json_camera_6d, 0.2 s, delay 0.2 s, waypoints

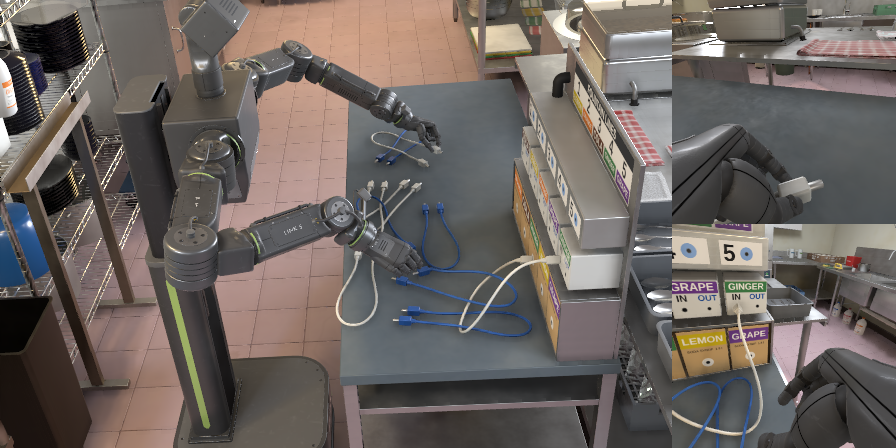R 150 77 1609, 45 41 80, 75 31 -58, 18, tips 12 18 105, 13 60 105, 6 37 62, -8 34 55, -18 33 50. L 293 -227 2342, 41 91 3, -79 37 -49, 3, tips 12 -29 104, 13 -52 105, 5 -38 53, -8 -34 48, -18 -34 44. Base. Camera 1178, -9 -83 -55
{"right": {"position": [0.150, 0.077, 1.609], "rotation": [0.484, -0.858, 0.172, 0.753, 0.308, -0.581], "gripper": 0.018, "thumb": [0.012, 0.018, 0.105], "index": [0.013, 0.060, 0.105], "middle": [0.006, 0.037, 0.062], "ring": [-0.008, 0.034, 0.055], "little": [-0.018, 0.033, 0.050]}, "left": {"position": [0.293, -0.227, 2.342], "rotation": [0.456, -0.175, -0.873, -0.792, 0.367, -0.487], "gripper": 0.003, "thumb": [0.012, -0.029, 0.104], "index": [0.013, -0.052, 0.105], "middle": [0.005, -0.038, 0.053], "ring": [-0.008, -0.034, 0.048], "little": [-0.018, -0.034, 0.044]}, "base": [0.000, 0.000, 0.000]}

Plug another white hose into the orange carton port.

{"right": {"position": [0.150, 0.077, 1.610], "rotation": [0.487, -0.856, 0.172, 0.751, 0.309, -0.584], "gripper": 0.016, "thumb": [0.013, 0.019, 0.104], "index": [0.013, 0.060, 0.105], "middle": [0.006, 0.037, 0.062], "ring": [-0.008, 0.034, 0.055], "little": [-0.018, 0.033, 0.050]}, "left": {"position": [0.311, -0.238, 2.308], "rotation": [0.553, -0.273, -0.787, -0.714, 0.331, -0.617], "gripper": 0.000, "thumb": [0.019, -0.066, 0.080], "index": [0.022, -0.013, 0.078], "middle": [0.005, -0.038, 0.053], "ring": [-0.008, -0.034, 0.048], "little": [-0.018, -0.035, 0.043]}, "base": [0.000, 0.000, 0.000]}
